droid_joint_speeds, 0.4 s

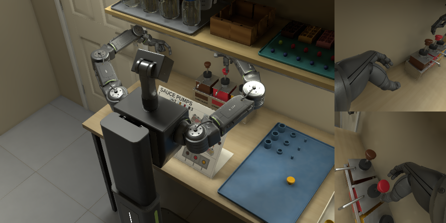R joints 101 21 -86 73 87 -65 20, 626 -7 272, -2 2 -100, 82 58 -1, 50, tips 13 8 105, 20 71 106, 5 71 106, -8 34 55, -18 33 50. L joints 101 65 -100 67 140 -63 -11, 580 359 243, -16 -62 -76, -97 26 0, 49, tips 13 -8 104, 20 -70 106, 5 -70 106, -8 -34 55, -18 -33 50. Torso joints 729. Base. Camera -767 -805 1391, 56 50 -66, 62 -78 -6

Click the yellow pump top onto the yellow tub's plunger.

[-0.01, 0.44, 0.04, 0.43, -0.03, -0.05, 0.06, 0.38, 0.000, 0.000, 0.000, 0.000, 0.000, 0.000, 0.000, 0.000, 0.000, 0.000, 0.000, 0.000, 0.000, 0.000, 0.000, 0.00, 0.00, 0.00, 0.00, 0.00, 0.00, 0.00, 0.39, 0.000, 0.000, 0.000, 0.000, 0.000, 0.000, 0.000, 0.000, 0.000, 0.000, 0.000, 0.000, 0.000, 0.000, 0.000, 0.000, 0.000, 0.000, 0.000]
